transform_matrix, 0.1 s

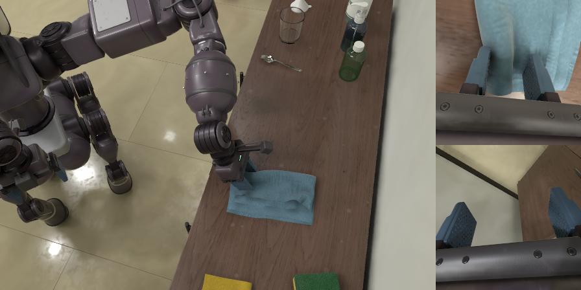R 587 75 956, 0 0 -100, 0 100 0, 94. L 745 521 822, 36 32 -87, 73 -68 5, 44. Camera 1108 295 1691, -48 20 -85, 47 88 -5
right matrix: -1.000 0.002 0.002 0.587 0.002 1.000 0.003 0.075 -0.002 0.003 -1.000 0.956; gripper: 0.094
left matrix: 0.580 0.729 0.364 0.745 0.655 -0.683 0.324 0.521 0.484 0.050 -0.873 0.822; gripper: 0.044

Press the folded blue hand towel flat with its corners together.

right matrix: -1.000 0.002 0.001 0.587 0.002 1.000 0.003 0.075 -0.001 0.003 -1.000 0.956
left matrix: 0.584 0.729 0.357 0.744 0.652 -0.683 0.328 0.523 0.483 0.041 -0.875 0.819; gripper: 0.043
